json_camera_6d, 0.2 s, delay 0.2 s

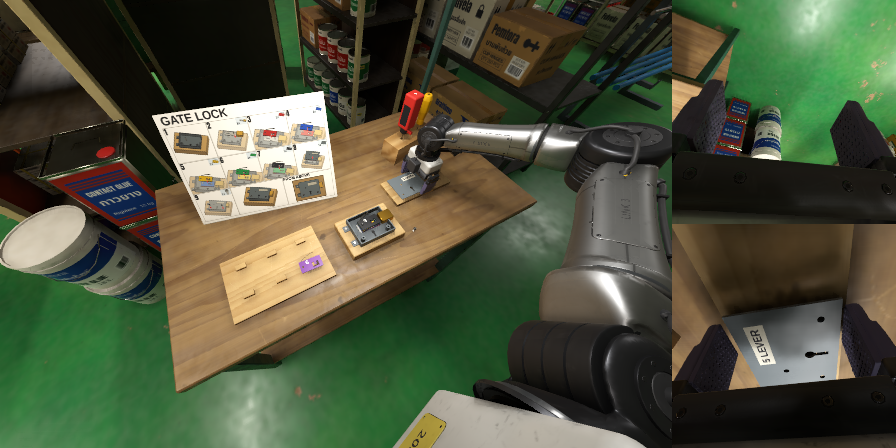R 265 -150 742, 0 53 85, 46 76 -47, 94. L -328 486 -140, 0 53 85, -77 54 -34, 94. Base. Head -39 58. Camera 582, 0 -53 -85
{"right": {"position": [0.265, -0.150, 0.742], "rotation": [0.890, -0.387, 0.242, 0.457, 0.755, -0.470], "gripper": 0.094}, "left": {"position": [-0.328, 0.486, -0.140], "rotation": [0.636, 0.655, -0.408, -0.772, 0.539, -0.337], "gripper": 0.094}, "base": [0.000, 0.000, 0.000], "head": [-0.689, 1.014]}

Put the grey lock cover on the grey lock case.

{"right": {"position": [0.265, -0.150, 0.742], "rotation": [0.890, -0.387, 0.242, 0.457, 0.755, -0.470], "gripper": 0.075}, "left": {"position": [-0.328, 0.486, -0.140], "rotation": [0.636, 0.655, -0.408, -0.772, 0.540, -0.337], "gripper": 0.094}, "base": [0.000, 0.000, 0.000], "head": [-0.689, 1.014]}
